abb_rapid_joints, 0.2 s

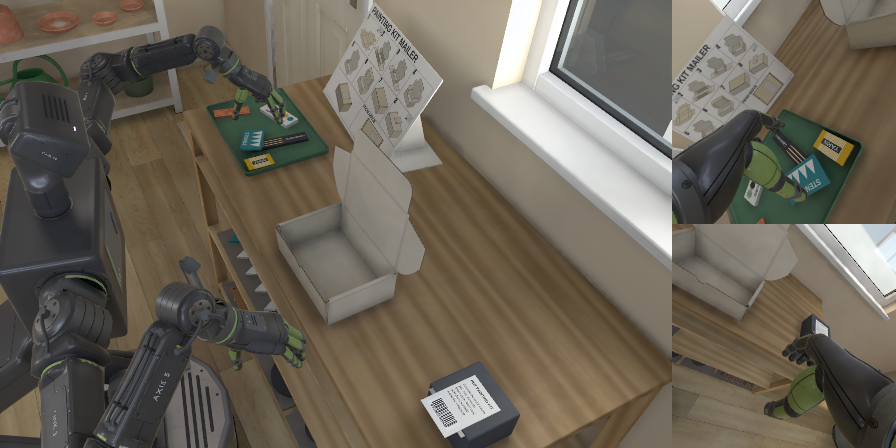R joints 123 89 -84 133 93 -89 40, 339 -325 953, 0 -1 -100, 100 8 0, 78, tips 15 1 124, 21 93 126, 4 93 126, -12 94 122, -27 93 108. L joints 106 84 -85 104 94 -72 3, 451 408 912, 1 0 -100, -95 30 0, 96, tips 15 11 123, 23 -104 125, 6 -102 125, -10 -40 66, -21 -39 60. Torso joints 234. Base. Camera 290 -902 1843, 20 68 -71, 97 -26 2
T_ROB_R: MoveAbsJ [122.8,89.0,-84.2,132.8,92.9,-89.3,39.8], vmax, fine, tool0;
T_ROB_R: g_MoveTo 77.6;
T_ROB_R: Set_thumb [14.7,0.7,124.4];
T_ROB_R: Set_index [20.7,93.5,125.7];
T_ROB_R: Set_middle [3.8,93.1,125.6];
T_ROB_R: Set_ring [-12.3,93.9,121.8];
T_ROB_R: Set_little [-26.8,93.2,107.7];
T_ROB_L: MoveAbsJ [105.8,84.0,-85.4,103.7,94.3,-72.2,3.1], vmax, fine, tool0;
T_ROB_L: g_MoveTo 96.0;
T_ROB_L: Set_thumb [14.7,11.3,123.1];
T_ROB_L: Set_index [22.7,-103.7,125.0];
T_ROB_L: Set_middle [5.9,-101.9,125.5];
T_ROB_L: Set_ring [-10.3,-39.8,66.3];
T_ROB_L: Set_little [-21.1,-39.3,59.7];
Set_torso [233.9];
Set_base [0.0,0.0,0.0];

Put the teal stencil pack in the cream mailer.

T_ROB_R: Set_thumb [14.6,0.5,124.4];
T_ROB_R: Set_index [20.7,93.1,125.7];
T_ROB_R: Set_middle [4.1,92.6,125.6];
T_ROB_R: Set_ring [-12.2,93.5,121.7];
T_ROB_R: Set_little [-27.2,95.3,107.6];
T_ROB_L: MoveAbsJ [105.5,84.3,-85.5,103.6,94.4,-71.9,2.6], vmax, fine, tool0;
T_ROB_L: g_MoveTo 90.3;
T_ROB_L: Set_thumb [14.7,-0.7,124.1];
T_ROB_L: Set_index [23.7,-96.7,124.9];
T_ROB_L: Set_middle [5.9,-92.9,125.5];
T_ROB_L: Set_ring [-10.4,-39.8,66.4];
T_ROB_L: Set_little [-20.6,-39.4,59.8];
